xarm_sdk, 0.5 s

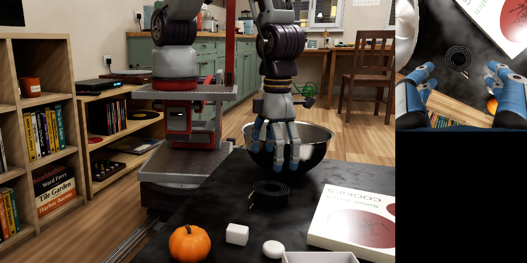R 726 310 571, 0 0 -100, 94 34 0, 102, tips 19 -59 147, 18 59 147, -18 59 147, -18 -59 147. Base. Camera 1446 229 827, -95 -12 -27, -13 99 0
arm.set_servo_cartesian([726.1, 310.2, 571.1, -179.8, -0.3, 110.1])
arm.set_gripper_position(685)
arm.move_thumb(18.7, -59.0, 146.7)
arm.move_index(18.4, 58.6, 146.6)
arm.move_middle(-18.4, 58.6, 146.8)
arm.move_ring(-18.4, -58.8, 146.6)
base.move(0.0, 0.0, 0.0)

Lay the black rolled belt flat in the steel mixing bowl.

arm.set_servo_cartesian([724.3, 309.5, 545.4, -179.9, -0.3, 110.1])
arm.set_gripper_position(682)
arm.move_thumb(18.7, -58.5, 145.9)
arm.move_index(18.4, 58.6, 146.4)
arm.move_middle(-18.4, 59.4, 147.1)
arm.move_ring(-18.4, -58.6, 146.1)
base.move(0.1, 0.1, 0.0)
